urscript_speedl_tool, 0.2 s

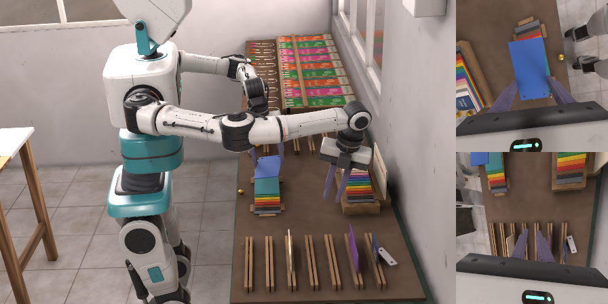R 228 869 1378, -21 97 11, 95 23 -22, 22. L 70 926 1707, 14 99 -7, -98 15 16, 79. Base. Camera 1039, -3 46 89, 100 7 0

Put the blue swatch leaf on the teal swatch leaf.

speedl(in_tool([-0.197, 0.145, 0.009, -0.47, -0.15, -0.39]), a=5) # right
rq_move(211) # right
speedl(in_tool([-0.004, 0.036, 0.039, -0.41, -0.15, -0.35]), a=5) # left
rq_move(117) # left
set_base([0.000, 0.000, 0.00])
